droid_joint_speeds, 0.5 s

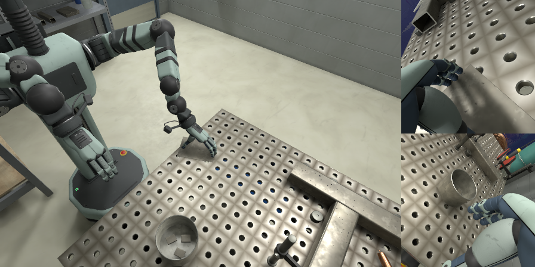R joints 147 21 52 100 57 -14 -13, 537 -118 203, 0 0 -100, 100 0 0, 81, tips 13 -10 103, 18 89 104, 3 90 105, -11 90 102. L joints 116 30 48 92 42 15 -5, 624 184 6, 11 -22 -97, -94 -34 -3, 81, tips 12 22 97, 18 -100 97, 3 -100 99, -11 -101 96. Torso joints 674. Camera 944 -214 716, -40 51 -76, 78 63 2

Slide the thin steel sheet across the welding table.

[0.00, 0.00, 0.00, 0.00, 0.00, 0.00, 0.00, 0.00, 0.000, 0.000, 0.000, 0.000, 0.000, 0.000, 0.000, 0.000, 0.000, 0.000, 0.000, 0.000, 0.02, 0.01, 0.00, 0.04, -0.02, -0.02, -0.04, 0.00, 0.003, -0.001, -0.001, 0.000, 0.000, 0.000, 0.000, 0.000, 0.000, 0.000, 0.000, 0.000, 0.000]
